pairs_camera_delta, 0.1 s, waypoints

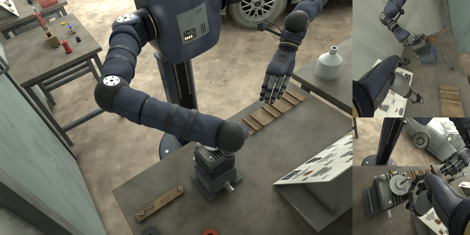R 162 95 815, 16 66 73, 23 -75 62, 7, tips 16 32 105, 22 63 108, 7 45 70, -10 41 63, -21 40 57. L 316 -96 894, 2 75 66, 52 -57 64, 96, tips 15 14 122, 21 -109 123, 4 -109 124, -13 -109 121, -28 -107 100. Base. Camera 894, -16 -66 -74

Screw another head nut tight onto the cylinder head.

R: position x=+0 y=+0 z=+0 rotation rx=+0.3 ry=-0.4 rz=+0.3 grip=-7 thumb thumb_x=-6 thumb_y=+6 thumb_z=-1 index index_x=+5 index_y=-9 index_z=-2 middle middle_x=+0 middle_y=+0 middle_z=-1 ring ring_x=+0 ring_y=+0 ring_z=+0 little little_x=+0 little_y=+0 little_z=-1 | L: position x=+0 y=+0 z=+0 rotation rx=+0.2 ry=-0.1 rz=-0.3 thumb thumb_x=+0 thumb_y=+0 thumb_z=+0 index index_x=+0 index_y=+0 index_z=+0 ring ring_x=+0 ring_y=+0 ring_z=+0 little little_x=+0 little_y=-1 little_z=+0 | base forward=+0 left=+0 turn_left=+0.0
